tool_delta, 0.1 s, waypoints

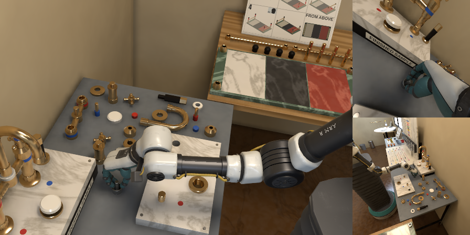R -94 899 663, 0 100 0, -97 0 26, 11, tips 15 34 125, 23 61 125, 6 59 126, -10 40 66, -21 39 59. Base. Camera 938, 6 69 73, 100 -8 0

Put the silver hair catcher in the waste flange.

R500500500500500500493t500505500i500496500m500496500r500500500l499501500 B500501500
